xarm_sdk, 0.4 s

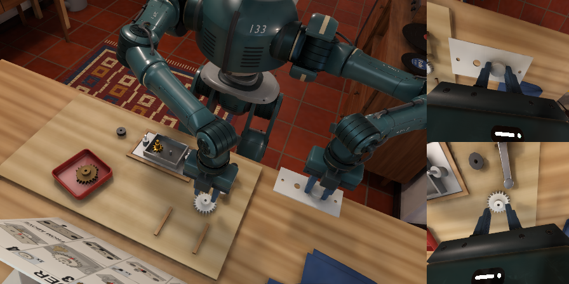R 494 104 67, 0 -1 -100, 0 100 -1, 33. L 394 343 111, 0 0 -100, -1 100 0, 30. Base. Camera 875 207 737, -62 -17 -77, -39 91 11
right.set_servo_cartesian([494.3, 103.6, 67.3, -179.6, -0.1, 180.0])
right.set_gripper_position(252)
left.set_servo_cartesian([394.1, 343.5, 111.4, 180.0, 0.2, -179.6])
left.set_gripper_position(234)
base.move(0.0, 0.0, 0.0)

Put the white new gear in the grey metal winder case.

right.set_servo_cartesian([494.2, 103.6, 60.0, -179.7, 0.0, 179.5])
left.set_servo_cartesian([394.0, 343.6, 111.6, 180.0, 0.2, -179.6])
left.set_gripper_position(0)
base.move(-0.1, 0.0, 0.0)
